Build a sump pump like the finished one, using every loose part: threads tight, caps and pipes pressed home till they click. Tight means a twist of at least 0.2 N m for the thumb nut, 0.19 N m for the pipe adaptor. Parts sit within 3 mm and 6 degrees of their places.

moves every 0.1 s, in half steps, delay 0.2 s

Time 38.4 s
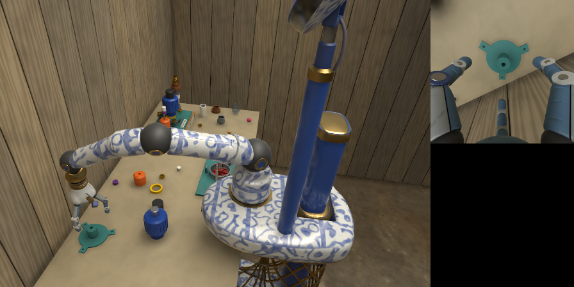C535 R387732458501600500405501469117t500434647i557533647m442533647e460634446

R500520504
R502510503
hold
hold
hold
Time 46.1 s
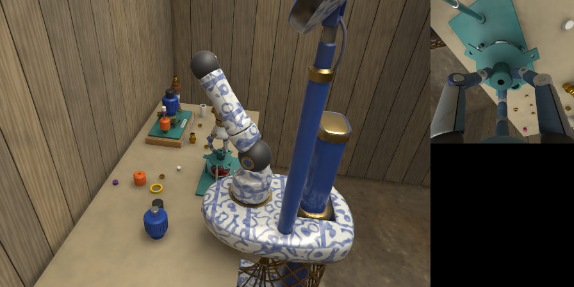C535 R511724553499600500461500592033t500473646i521512646m481511646e493600503

hold
hold
Rm520485487
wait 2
R503502501498500501500
R504510502497500502500
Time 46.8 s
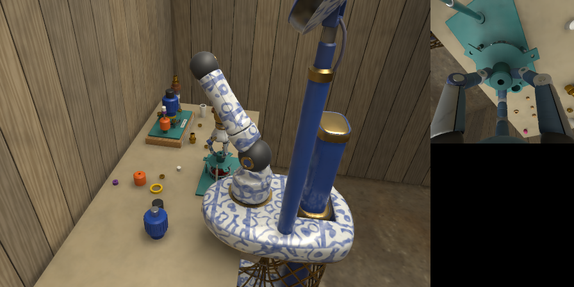C535 R511726552500600500461500592033t500473646i521512646m481511646e493600504

R504514502
R501512502
R500510500
R502508499
R502504499
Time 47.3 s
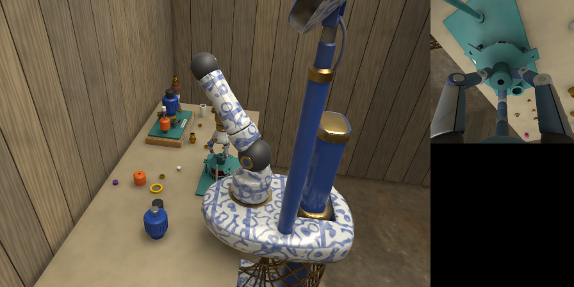C535 R512730553499600499461501592033t500473646i521512646m481511646e493603508

hold
hold
hold
R500498500
R500504500498500501500
R500508500i477481485m519485488e491512508
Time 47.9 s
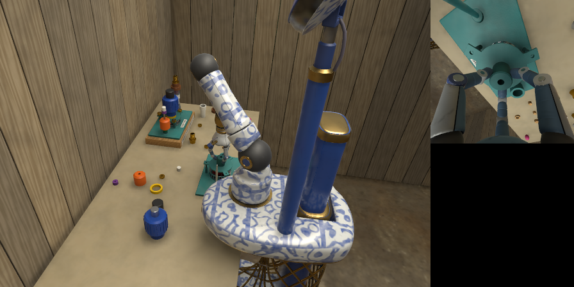C535 R512732553499600499461501592033t500473646i521512646m481511646e493604509

R502508499e493512507
R501504497e498506504
hold
hold
R500502500
